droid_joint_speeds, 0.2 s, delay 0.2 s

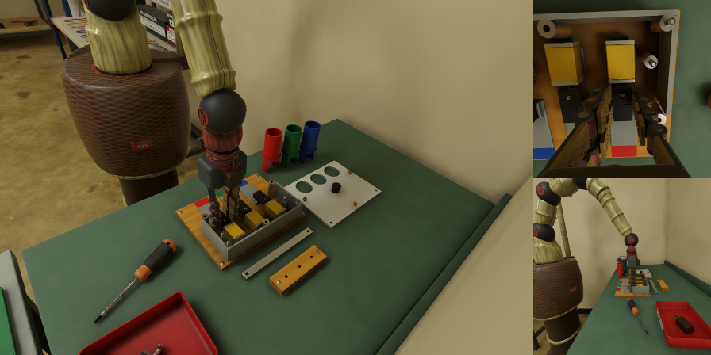R joints -15 26 39 86 0 29 -2, 571 147 47, -1 -1 -100, 30 -95 0, 23. Torso joints 300. Base. Camera 1033 8 581, -68 36 -64, 40 91 9

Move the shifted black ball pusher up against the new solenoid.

[0.00, 0.00, 0.00, 0.00, 0.00, 0.00, 0.00, 0.71, 0.000, 0.000, 0.000, 0.00]
